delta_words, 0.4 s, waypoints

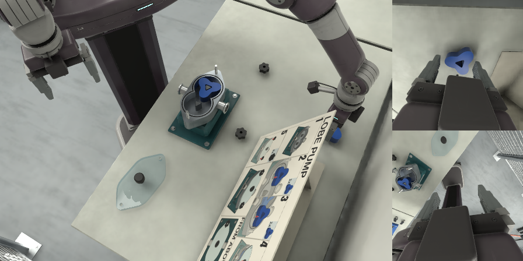R -315 611 448, 0 100 0, -93 0 -38, 94. L 316 909 483, 0 100 0, -62 0 -79, 80. Base. Camera 943, -7 88 47, 100 8 0

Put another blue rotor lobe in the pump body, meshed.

R right 0 tipaway 0 L down 6 tipaway 0 B500500500
